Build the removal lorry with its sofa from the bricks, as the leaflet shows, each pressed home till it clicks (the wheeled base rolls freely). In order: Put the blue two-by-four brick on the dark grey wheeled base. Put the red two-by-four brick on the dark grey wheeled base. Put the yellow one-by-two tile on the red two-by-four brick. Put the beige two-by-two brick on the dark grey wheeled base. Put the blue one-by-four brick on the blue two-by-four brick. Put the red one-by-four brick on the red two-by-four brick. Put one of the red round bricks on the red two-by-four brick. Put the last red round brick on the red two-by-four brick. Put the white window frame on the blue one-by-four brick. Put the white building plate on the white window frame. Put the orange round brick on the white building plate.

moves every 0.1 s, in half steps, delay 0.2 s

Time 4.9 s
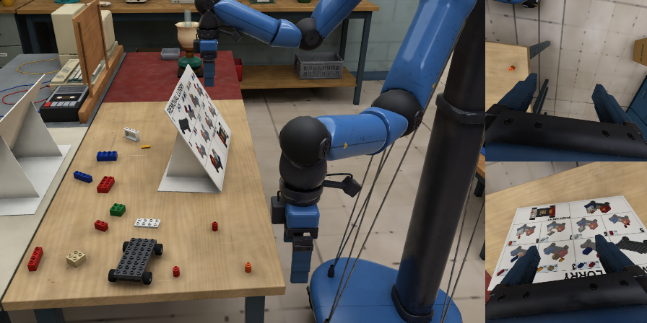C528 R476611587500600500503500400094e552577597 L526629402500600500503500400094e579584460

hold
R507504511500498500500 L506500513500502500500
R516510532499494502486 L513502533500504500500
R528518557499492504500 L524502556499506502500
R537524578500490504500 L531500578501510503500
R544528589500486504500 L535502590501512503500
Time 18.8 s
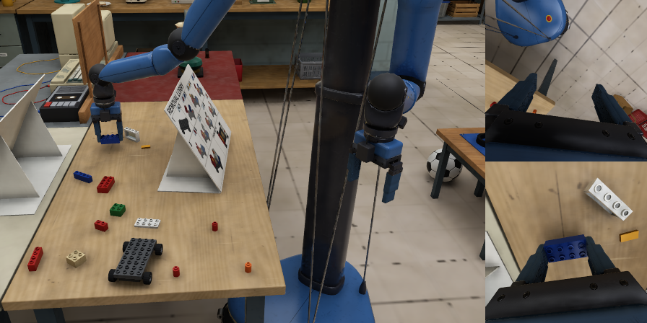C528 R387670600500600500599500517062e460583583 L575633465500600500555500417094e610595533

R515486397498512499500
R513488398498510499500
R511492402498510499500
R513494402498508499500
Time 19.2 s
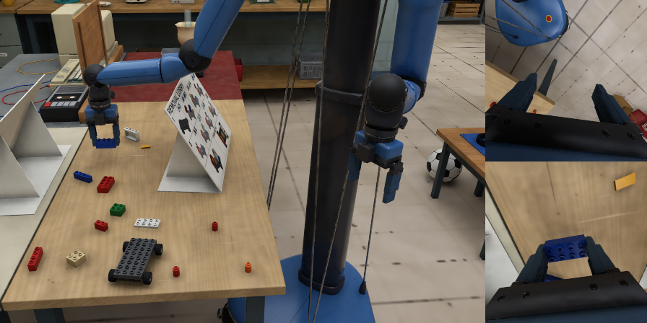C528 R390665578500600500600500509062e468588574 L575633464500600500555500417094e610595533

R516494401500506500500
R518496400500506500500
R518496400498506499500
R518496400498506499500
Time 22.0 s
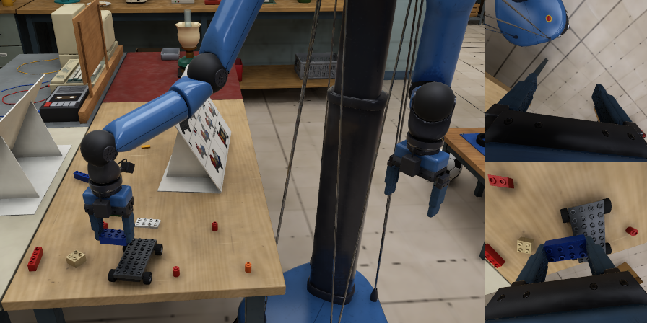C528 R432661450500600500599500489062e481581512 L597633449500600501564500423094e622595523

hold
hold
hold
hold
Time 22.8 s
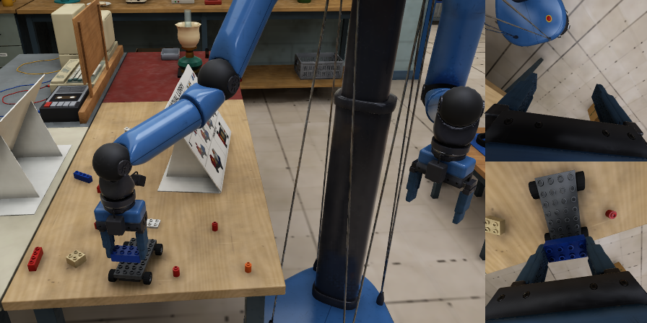C528 R440661440500600500600500493062e489581500 L604633445500600500567500426094e628595518

hold
R497502503 B500500500
R500510500
R503516499
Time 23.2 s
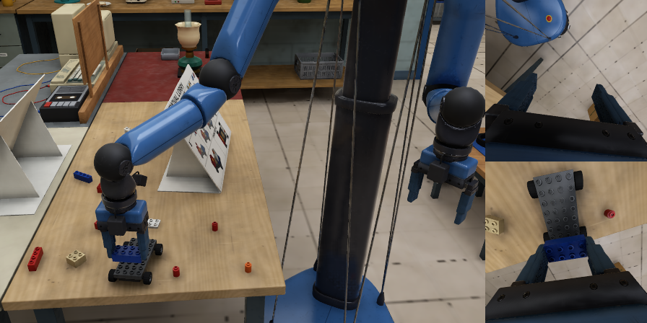C528 R440661440500600500600500493062e489581499 L604632445500600500567500426094e629595518

R502518501
R499516502
R497510503
hold
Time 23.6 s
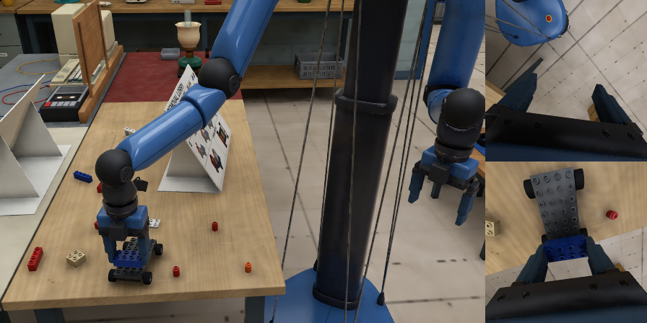C528 R441665440500600500600500493062e488580499 L605633444500600500567500426094e629595518

hold
hold
hold
hold
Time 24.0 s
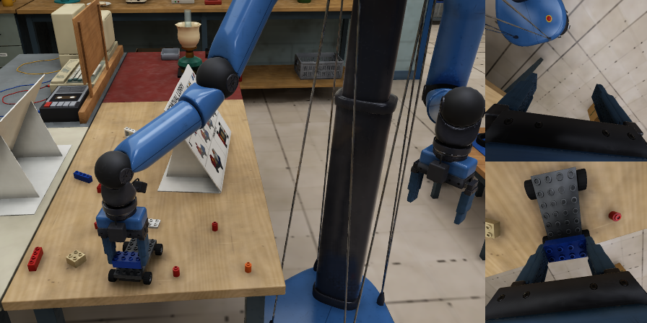C528 R440666440500600500600500493062e488579498 L604633445500600500567500426094e629595518

hold
hold
R500500500
hold
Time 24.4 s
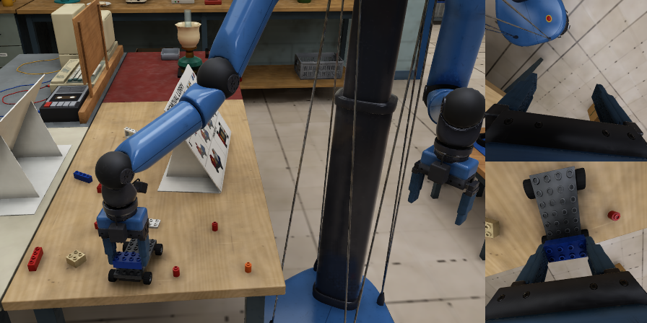C528 R440665440500600500600500493062e488579498 L605633445500600500567500426094e629595518

hold
R500508496500502500500
R498514495500504500500
R499512497
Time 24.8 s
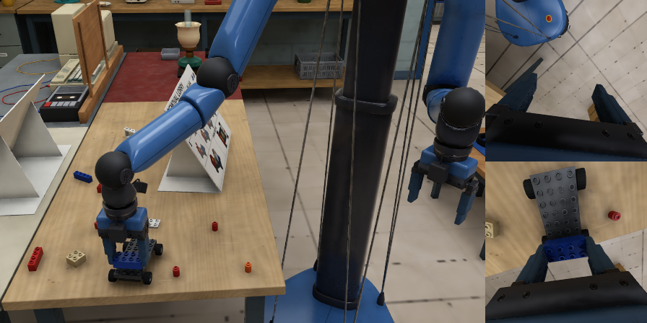C528 R440666440500600500600500493062e488579498 L604633445500600500567500426094e629595518

R501508498
R502506501
hold
R499502502
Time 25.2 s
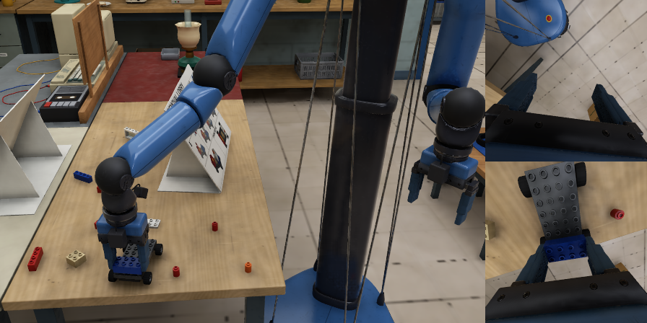C528 R440669439500600500600500491062e486577496 L604633445500600500567500426094e629595518

R498502499
hold
R497502501
hold
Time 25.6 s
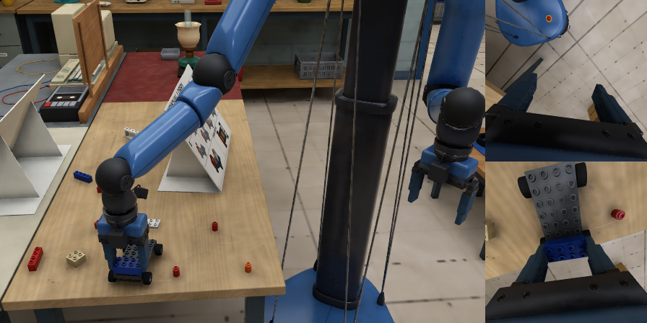C528 R440669439500600500600500491062e486577495 L605633445500600500567500426094e629595518

R497502501
R497504501
R499508502
R499512502
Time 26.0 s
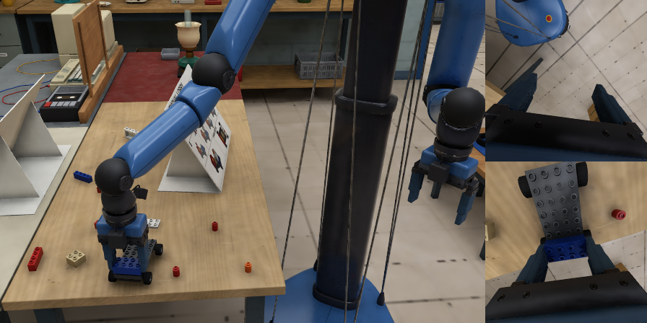C528 R440669439500600500600500491062e486576495 L605633445500600500567500426094e629595518

R499516502
R500522504
R502526507
hold
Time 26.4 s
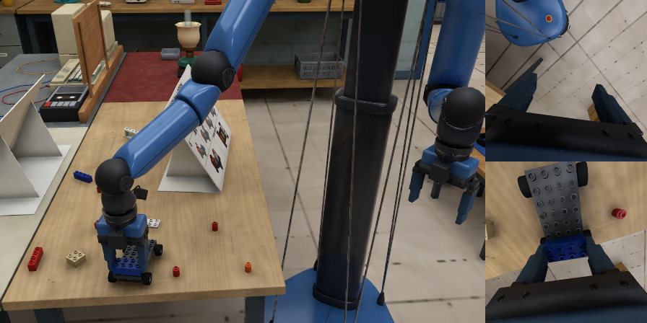C528 R440669439500600499600500491062e485575494 L605633445500600500567500426094e629595518

hold
R500514504
R501508503503500499514
R501506503502500501509
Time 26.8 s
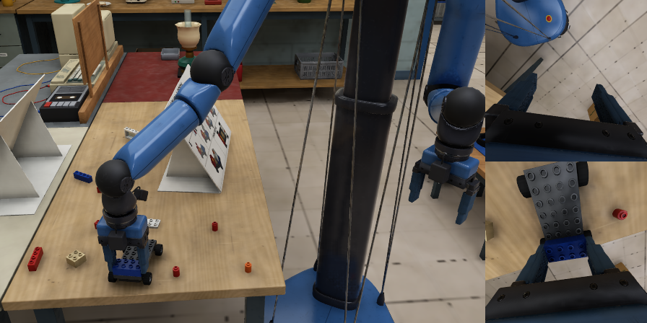C528 R440670439500600499600500491062e484574494 L605633445500600500567500426094e629595518

R501506503500500500500
hold
hold
hold
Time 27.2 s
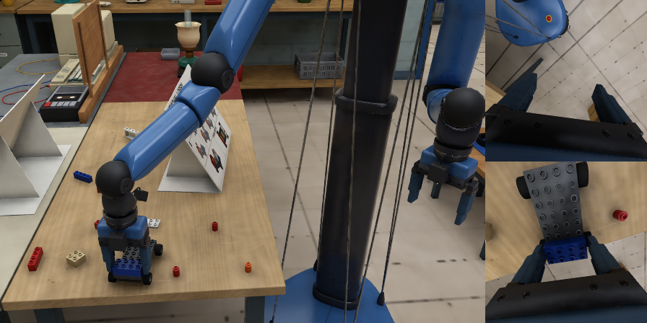C528 R440671439500600500600500491071e485576495 L604633445500600500567500426094e629595518

R500494500
R499476502500502500500
R495456509500506500500
R480458542500520500500
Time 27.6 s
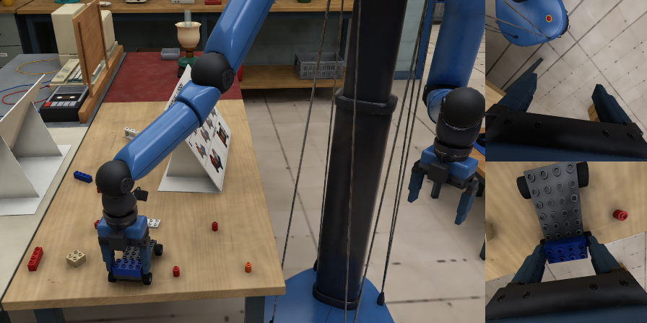C528 R440670439500600500600500491071e485576495 L604633445500600500567500426094e629595518

R466472575500534500500
R460490596501542498500
R458500602501546498500
R457504599502548501500
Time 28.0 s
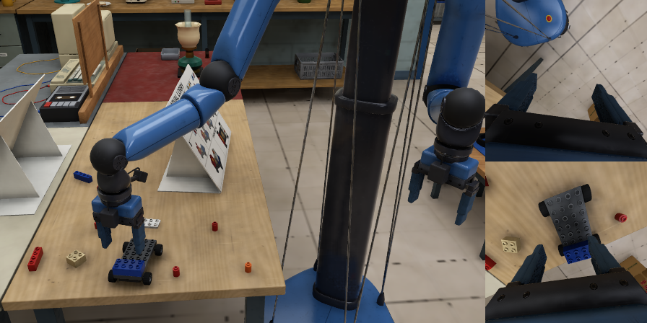C528 R434662450500600499596500473071e489583504 L605633445500600500567500426094e629595518

R458504595503546499509
R461504594503546499500
R460504596503546499500
R461506599503544499500
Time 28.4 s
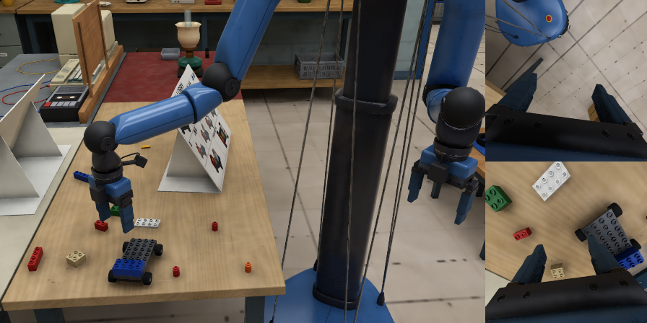C528 R426663470501600500583499444071e489588516 L604633445500600500567500426094e629595518

R462506601503544499500
R464506602503546499500
R463506599503546499500
R461504599503544499500
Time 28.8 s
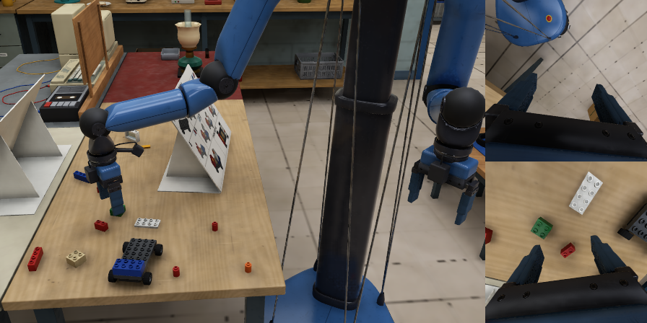C528 R416664494502600501555499416080e487589524 L604633445500600500567500426094e629595518

R457502597502544501500
R457504597501544503500
R463506593499542502500
R469506582500536504500
